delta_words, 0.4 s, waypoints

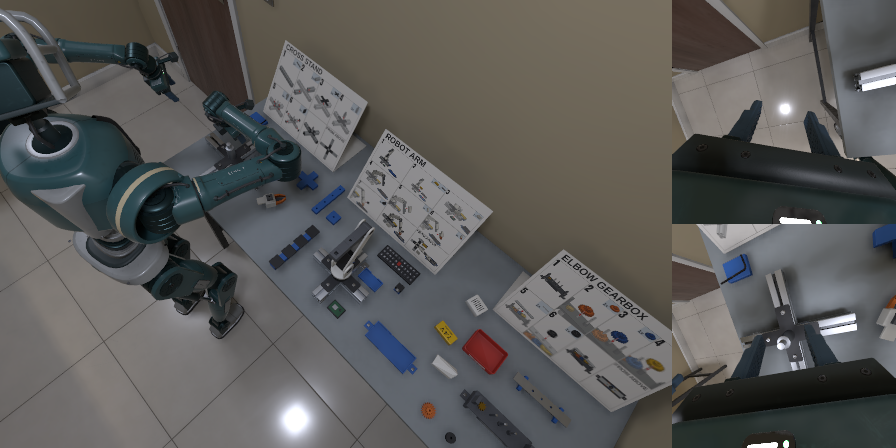R -290 979 840, 5 95 32, 66 21 -72, 56. L -547 989 1041, 15 94 31, 30 26 -92, 60. Base. Camera 1158, 5 89 45, 100 -5 0

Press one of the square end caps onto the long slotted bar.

R right 5 up 2 near 3 tipaway 1 ccw 2 tipright 1 L right 0 B500500500
